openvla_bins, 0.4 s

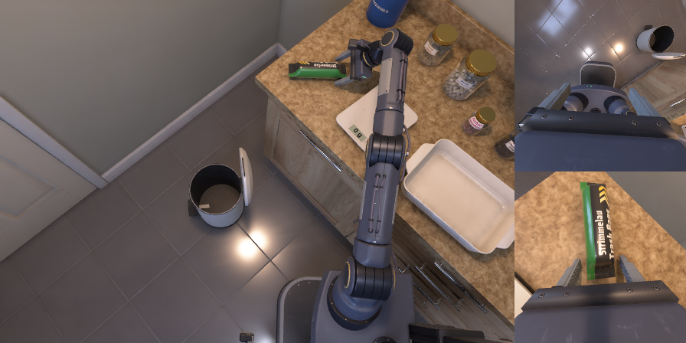R 268 -331 1202, -52 9 85, 3 -99 13, 72. L -24 380 699, -2 32 95, 5 -94 32, 110. Camera 1968, 2 -32 -95

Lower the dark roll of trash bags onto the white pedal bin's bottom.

128 128 128 128 127 128 135 128 128 128 128 128 128 255
